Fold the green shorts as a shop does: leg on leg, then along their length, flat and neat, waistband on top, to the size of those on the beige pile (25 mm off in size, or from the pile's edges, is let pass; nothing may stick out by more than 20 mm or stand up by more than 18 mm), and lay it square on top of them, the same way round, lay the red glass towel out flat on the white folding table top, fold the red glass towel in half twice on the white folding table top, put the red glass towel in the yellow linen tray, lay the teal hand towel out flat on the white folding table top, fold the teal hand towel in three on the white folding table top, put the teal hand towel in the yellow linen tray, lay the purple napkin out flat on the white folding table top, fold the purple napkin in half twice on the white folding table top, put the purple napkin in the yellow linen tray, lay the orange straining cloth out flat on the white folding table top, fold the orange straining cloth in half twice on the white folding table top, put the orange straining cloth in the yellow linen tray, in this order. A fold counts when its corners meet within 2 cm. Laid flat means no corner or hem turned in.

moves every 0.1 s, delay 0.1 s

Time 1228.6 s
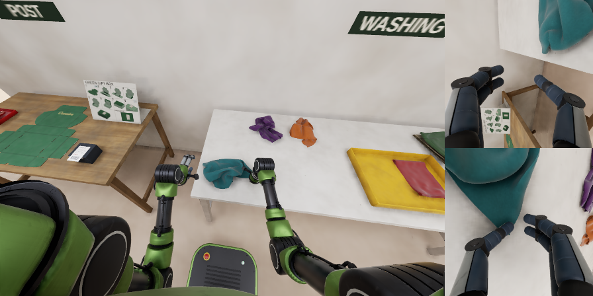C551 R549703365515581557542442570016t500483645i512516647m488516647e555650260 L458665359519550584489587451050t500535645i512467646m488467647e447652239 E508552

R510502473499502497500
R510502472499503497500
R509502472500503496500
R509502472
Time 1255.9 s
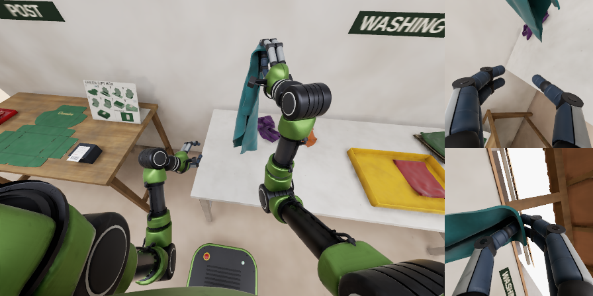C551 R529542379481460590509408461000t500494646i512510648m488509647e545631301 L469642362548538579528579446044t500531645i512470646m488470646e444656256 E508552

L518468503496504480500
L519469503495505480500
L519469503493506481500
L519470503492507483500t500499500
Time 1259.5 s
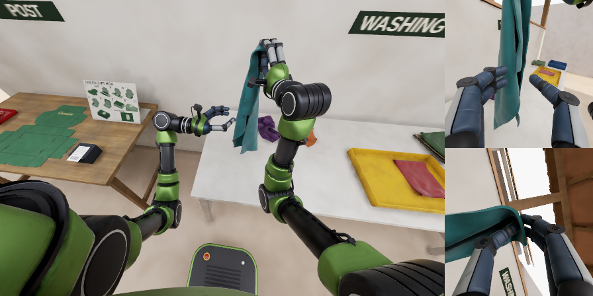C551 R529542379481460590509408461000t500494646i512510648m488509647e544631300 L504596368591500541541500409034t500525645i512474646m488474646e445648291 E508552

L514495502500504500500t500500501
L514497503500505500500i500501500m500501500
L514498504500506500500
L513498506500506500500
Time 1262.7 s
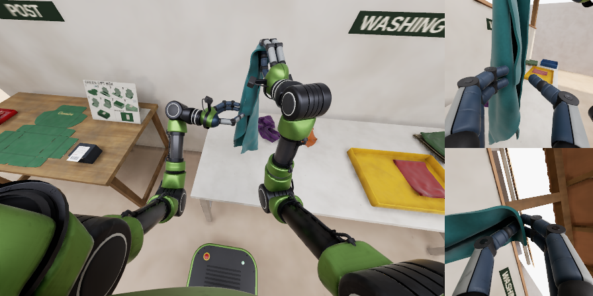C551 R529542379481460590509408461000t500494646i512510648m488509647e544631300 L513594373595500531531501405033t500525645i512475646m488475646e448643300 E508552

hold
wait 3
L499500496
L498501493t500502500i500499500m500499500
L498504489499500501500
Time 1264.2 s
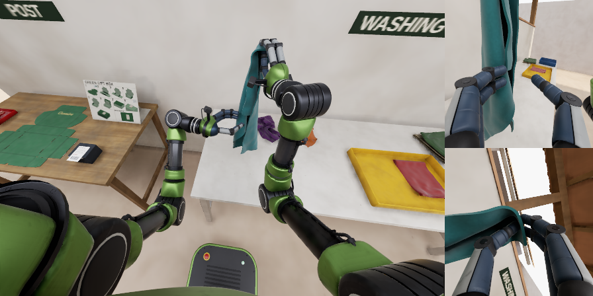C551 R529542379481460590509408461000t500494646i512510648m488509647e544631300 L513601367595500531531500405041t500530645i512471646m488472647e448647293 E508552

L507513496
L510512497
L512509499
L512506503
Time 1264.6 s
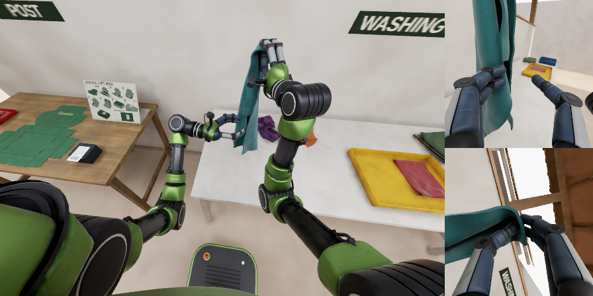C551 R529542379481460590509408461000t500494646i512510648m488509647e544631300 L515606366595500531531500405043t500530645i512470647m488471647e448648290 E508552

L510502507
L508500511
L506499513
L504498515
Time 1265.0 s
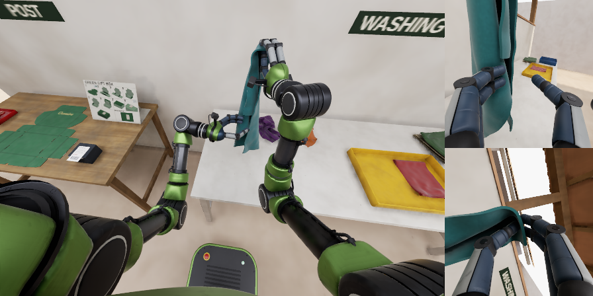C551 R529542379481460590509408461000t500494646i512510648m488509647e544631300 L519608368595500530530500405043t500530645i512470647m488471647e450648292 E508552

L502496514
L502496512
L501496508
L501497504
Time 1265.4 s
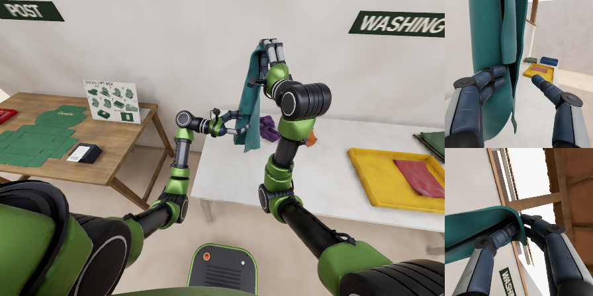C551 R529542379481460590509408461000t500494646i512510648m488509647e544631300 L520607373595501530530500405043t500530645i512470647m488471647e450645296 E508552

hold
hold
hold
hold
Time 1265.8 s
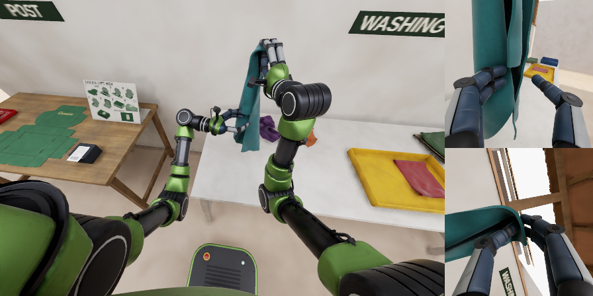C551 R529542379481460590509408461000t500494646i512510648m488509647e544631300 L520606375595501530530500405043t500530645i512470647m488471647e451645297 E508552

hold
hold
hold
hold
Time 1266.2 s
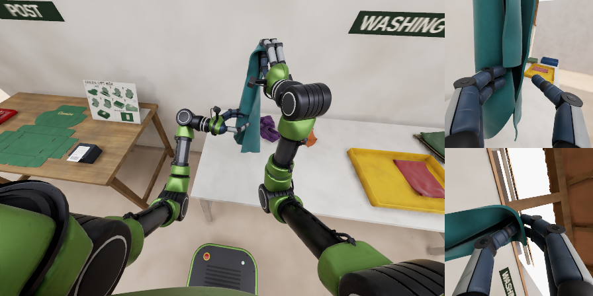C551 R529542379481460590509408461000t500494646i512510648m488509647e544631300 L520606375595501530530500405043t500530645i512470647m488471647e451645297 E508552

hold
hold
hold
hold
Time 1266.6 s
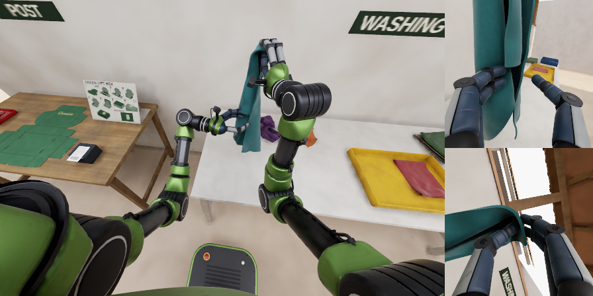C551 R529542379481460590509408461000t500494646i512510648m488509647e544631300 L520606375595501530530500405043t500530645i512470647m488471647e451645297 E508552

hold
hold
hold
hold
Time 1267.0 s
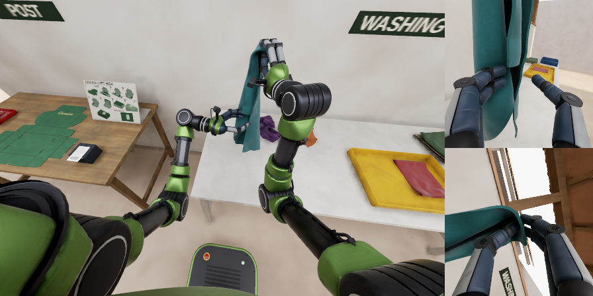C551 R529542379481460590509408461000t500494646i512510648m488509647e544631300 L520606375595501530530500405043t500530645i512470647m488471647e451645297 E508552

hold
hold
hold
hold
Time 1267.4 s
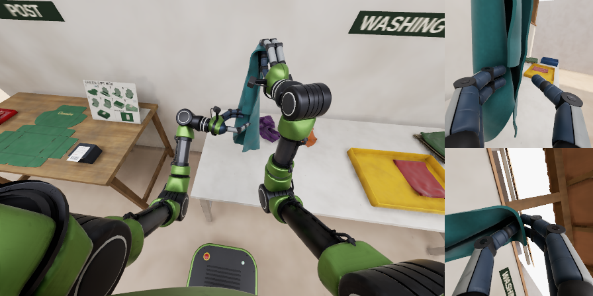C551 R529542379481460590509408461000t500494646i512510648m488509647e544631300 L520606375595501530530500405043t500530645i512470647m488471647e451645297 E508552

hold
hold
hold
hold
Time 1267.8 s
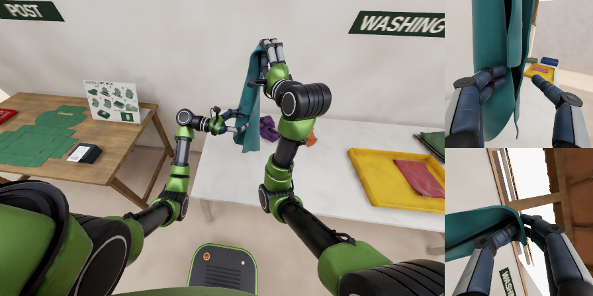C551 R529542379481460590509408461000t500494646i512510648m488509647e544631300 L520606375595501530530500405043t500530645i512470647m488471647e451645297 E508552

hold
hold
hold
hold
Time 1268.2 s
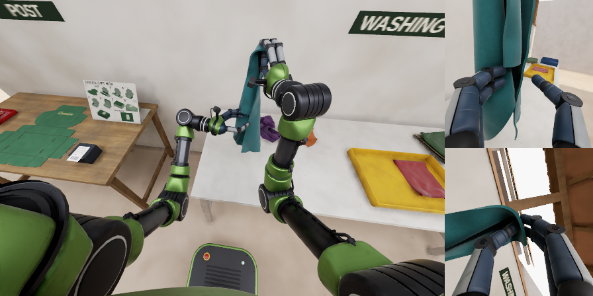C551 R529542379481460590509408461000t500494646i512510648m488509647e544631300 L520606375595501530530500405043t500530645i512470647m488471647e451645297 E508552

hold
hold
hold
hold
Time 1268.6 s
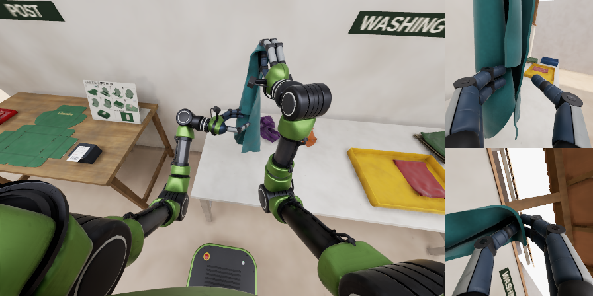C551 R529542379481460590509408461000t500494646i512510648m488509647e544631300 L520606375595501530530500405043t500530645i512470647m488471647e451645297 E508552

hold
L500498500
L500497502
L501495504t500497500i500503500m500503500
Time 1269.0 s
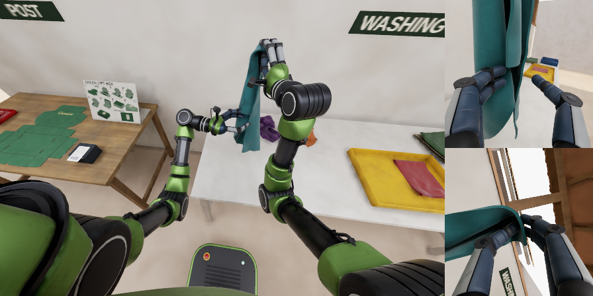C551 R529542379481460590509408461000t500494646i512510648m488509647e544631300 L520606375595501530530500405043t500530645i512470647m488471647e451645297 E508552

L501493504500499499500
L501491503
L500490502t500498500i500503500m500503500
L500488501500500500500t500497499m500503499
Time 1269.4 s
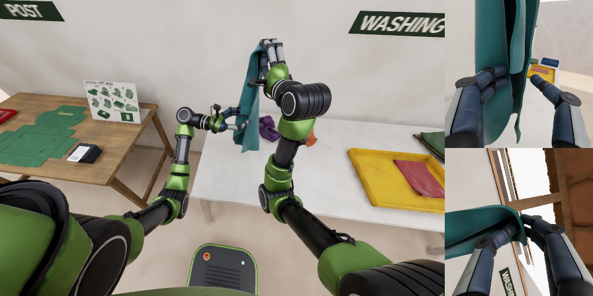C551 R529542379481460590509408461000t500494646i512510648m488509647e544631300 L520605376595500531531500405038t500528645i512473646m488473647e451644299 E508552

L500488501t500498500i500503500m500503500
L500488500t500497500
L500488500t500493499i500505499m500505499
L500488500t500488497i500509498m500509498
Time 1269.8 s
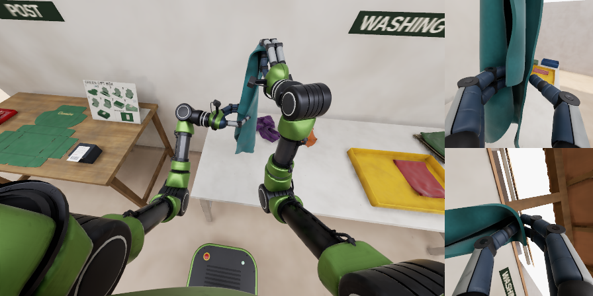C551 R529542379481460590509408461000t500494646i512510648m488509647e544631300 L520601377595500531531500405032t500525645i512476646m488476646e451642301 E508552

L500488500t500488496i500510497m500510497
L500490499t500490497i500509498m500509498
L500492499i500507499m500507499
Lt500497500i500504500
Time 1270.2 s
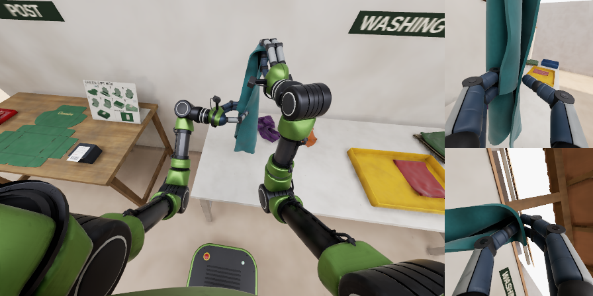C551 R529542379481460590509408461000t500494646i512510648m488509647e544631300 L520597378595500531531500405011t500513642i512485644m488485644e451641303 E508552

Lt500500502i500501501m500501501
Lt500502502i500499501m500499501
Lt500503502i500498501m500498501
Li500499501m500499501
